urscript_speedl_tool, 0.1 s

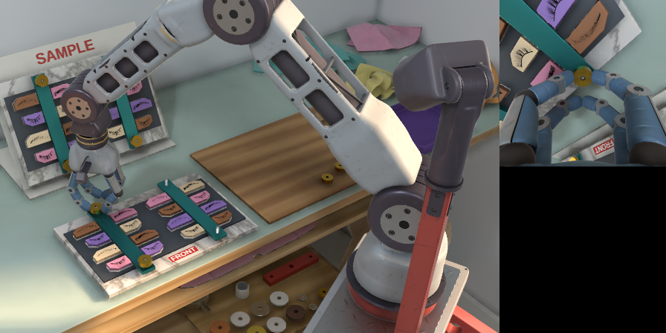R -252 1006 1250, 1 100 7, -99 0 12, 19, tips 19 -17 146, 18 18 147, -18 5 142, -18 -8 143. Base. Camera 1051, 3 59 81, 100 -5 0

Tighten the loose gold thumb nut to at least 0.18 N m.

speedl(in_tool([0.006, -0.032, 0.000, 0.20, 0.01, 2.04]), a=5)
rq_move(246)
set_thumb([0.000, 0.000, 0.000])
set_index([0.000, 0.000, 0.000])
set_middle([0.000, 0.000, 0.000])
set_ring([0.000, 0.000, 0.000])
set_base([0.000, 0.000, 0.00])
